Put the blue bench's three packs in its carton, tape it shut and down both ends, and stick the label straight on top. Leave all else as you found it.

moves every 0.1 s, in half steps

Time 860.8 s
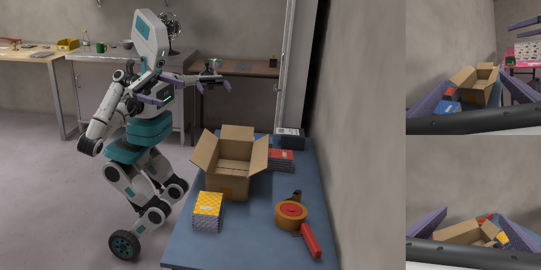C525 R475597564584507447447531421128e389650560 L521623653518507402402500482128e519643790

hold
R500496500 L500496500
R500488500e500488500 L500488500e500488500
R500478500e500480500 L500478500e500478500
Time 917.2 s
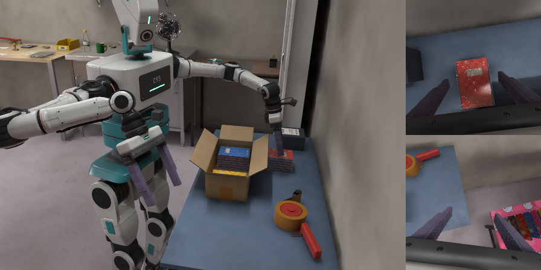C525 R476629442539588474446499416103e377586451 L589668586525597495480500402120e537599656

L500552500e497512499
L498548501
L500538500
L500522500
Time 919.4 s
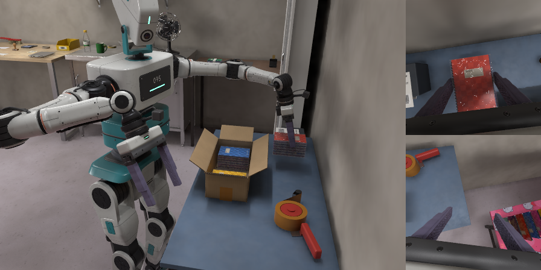C525 R477629442539588474446499416103e377586451 L600654584525597495480500402095e540594649

L489392496
L477398489
L448420480
L419448470
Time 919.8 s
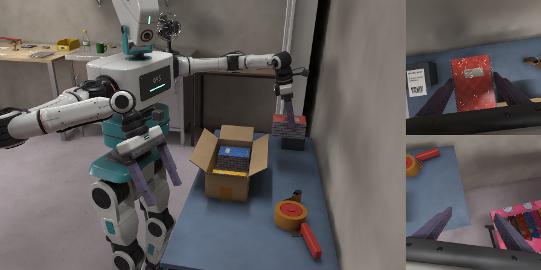C525 R477629442539588474446499416103e377586451 L594633582526597495480500402095e540586648

L404476466
L400492463e500492500
L398500462e502494490
L398500462e504496485
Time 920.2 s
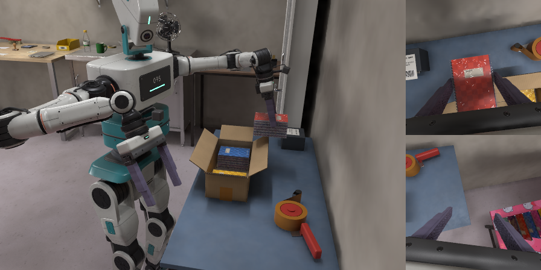C525 R477629442539588474446499416103e377586451 L573630574526596495480500402095e540584649

L398500462
L397498461
L395500462e507486463
L400502462e506472457
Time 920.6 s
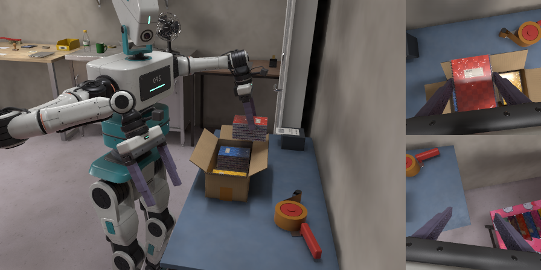C525 R477629442539588474446499416103e377586451 L551630566526596495480500402095e541583642

L411522467e505486455
L427542473e505508460
L459552484e504520480
L487548495
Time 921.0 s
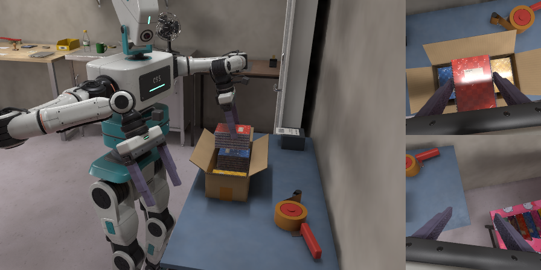C525 R476629442539588474446499416103e377586451 L536638560526596495480500402095e542583634

L498530501
L499508503500498500500
hold
hold
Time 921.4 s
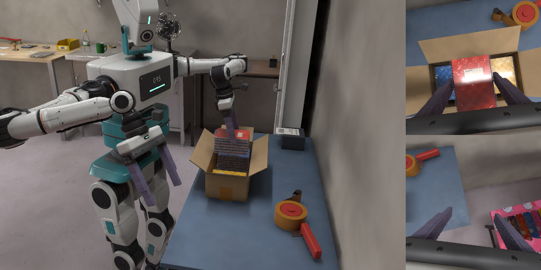C525 R477629442539588474446499416103e377586451 L535643560526596495481500402095e542585635

L499514498
L501534497501500502500
L500546500
L498550501
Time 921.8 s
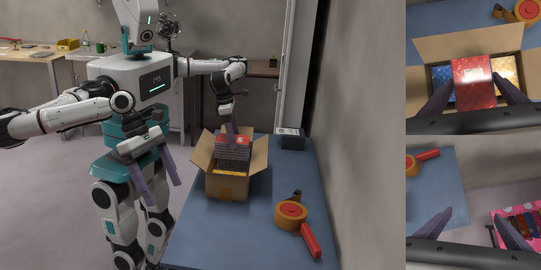C525 R477629442539588474446499416103e377586451 L536649560525597495481500402095e542588634

L498552501
L500552500
L500550500
L498550501
